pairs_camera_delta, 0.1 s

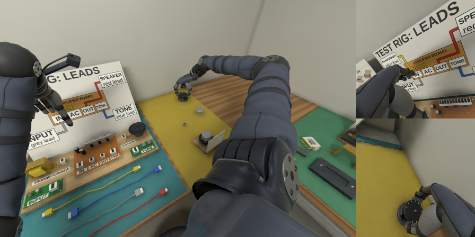R 30 -145 806, 0 72 69, -93 -26 27, 50, tips 15 15 124, 24 79 125, 6 80 125, -10 43 56, -22 41 51. L -380 -12 440, 0 73 68, 78 42 -45, 96, tips 15 12 123, 21 -106 124, 4 -106 125, -13 -107 122, -28 -104 102. Camera 481, 0 -73 -68

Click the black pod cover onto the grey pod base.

R: position x=+1 y=+1 z=+0 grip=-15 thumb thumb_x=+0 thumb_y=+14 thumb_z=-2 index index_x=-2 index_y=-7 index_z=-1 middle middle_x=+0 middle_y=-8 middle_z=-1 ring ring_x=+0 ring_y=+0 ring_z=+0 little little_x=+0 little_y=+0 little_z=+0 | L: position x=+0 y=+0 z=+0
